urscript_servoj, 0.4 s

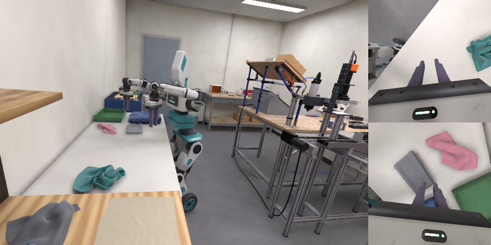R joints 114 47 -102 91 -74 96 12, 490 -268 1021, 0 0 -100, 51 -86 0, 24. L joints 127 54 -115 84 110 -99 -33, 483 364 1061, 0 0 -100, 86 50 0, 34. Torso joints 332. Base. Camera 964 1471 1455, -53 -80 -29, -85 52 9
servoj([1.9876, 0.8238, -1.7758, 1.5823, -1.2917, 1.6718, 0.2137]) # right
rq_move(207) # right
servoj([2.2203, 0.9430, -2.0023, 1.4669, 1.9268, -1.7218, -0.5758]) # left
rq_move(187) # left
set_torso([0.332])
set_base([0.000, 0.000, 0.0000])

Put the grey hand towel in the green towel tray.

servoj([1.9806, 0.8048, -1.7807, 1.5903, -1.2938, 1.6626, 0.2723]) # right
rq_move(155) # right
servoj([2.2213, 0.9467, -2.0023, 1.4701, 1.9154, -1.7063, -0.5074]) # left
rq_move(107) # left
set_base([0.000, 0.000, 0.0007])
